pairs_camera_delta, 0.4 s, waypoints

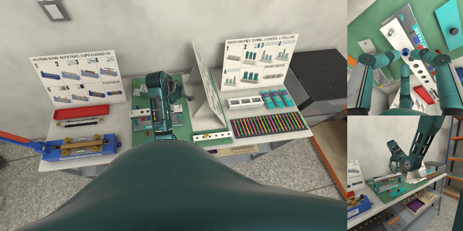R -19 -52 775, -8 44 89, -79 51 -32, 24, tips 0 -19 152, 17 10 152, -18 10 152. Base. Head -7 62. Camera 823, 0 -47 -88

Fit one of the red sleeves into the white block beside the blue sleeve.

position x=-12 y=+11 z=-13 rotation rx=+0.9 ry=+0.2 rz=-0.7 grip=+3 thumb thumb_x=+0 thumb_y=-3 thumb_z=+0 index index_x=+2 index_y=+1 index_z=+0 middle middle_x=-2 middle_y=+1 middle_z=+0
